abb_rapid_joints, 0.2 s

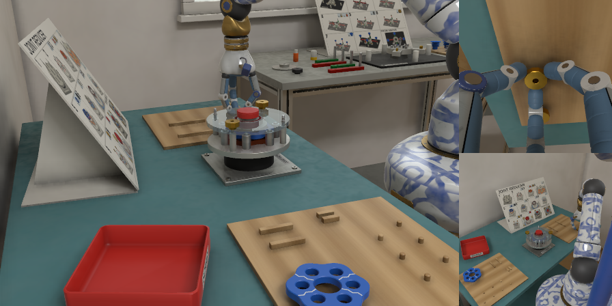R joints 59 41 3 83 -3 55 -20, 352 -454 26, 0 -1 -100, 81 -58 1, 24, tips 0 -20 147, 17 9 147, -19 11 147. Torso joints 461. Base. Camera 758 666 361, -30 -88 -36, -94 33 -3
MoveAbsJ [59.4,41.5,3.2,82.9,-2.5,55.3,-19.8], vmax, fine, tool0;
g_MoveTo 24.1;
Set_thumb [0.0,-19.5,146.7];
Set_index [16.6,9.5,147.1];
Set_middle [-18.5,11.0,146.5];
Set_torso [461.3];
Set_base [0.0,0.0,0.0];

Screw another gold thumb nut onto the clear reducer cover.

g_MoveTo 7.2;
Set_thumb [0.0,-16.2,146.7];
Set_index [12.9,7.3,146.9];
Set_middle [-17.1,9.5,146.5];
